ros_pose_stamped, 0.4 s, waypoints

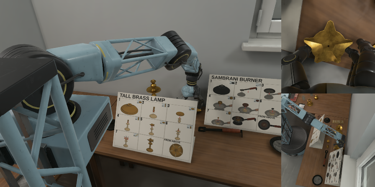R 860 -343 27, -2 3 -100, -26 97 4, 103, tips 0 -63 176, 30 96 176, 0 64 178, -30 106 172. Camera -279 -336 805, 83 23 -50, 22 -97 -7
pose: {position: {x: 0.8596, y: -0.3435, z: 0.0267}, orientation: {x: 0.131, y: -0.991, z: -0.018, w: 0.006}}
gripper: {position: 0.1033}
thumb: {thumb_x: 0.0000, thumb_y: -0.0629, thumb_z: 0.1762}
index: {index_x: 0.0303, index_y: 0.0957, index_z: 0.1756}
middle: {middle_x: 0.0000, middle_y: 0.0636, middle_z: 0.1785}
ring: {ring_x: -0.0303, ring_y: 0.1059, ring_z: 0.1717}

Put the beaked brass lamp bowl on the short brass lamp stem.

pose: {position: {x: 0.8591, y: -0.3418, z: 0.0355}, orientation: {x: 0.131, y: -0.991, z: -0.018, w: 0.006}}
gripper: {position: 0.0883}
thumb: {thumb_x: 0.0000, thumb_y: -0.0466, thumb_z: 0.1763}
index: {index_x: 0.0303, index_y: 0.0952, index_z: 0.1759}
middle: {middle_x: 0.0000, middle_y: 0.0378, middle_z: 0.1775}
ring: {ring_x: -0.0303, ring_y: 0.1079, ring_z: 0.1707}
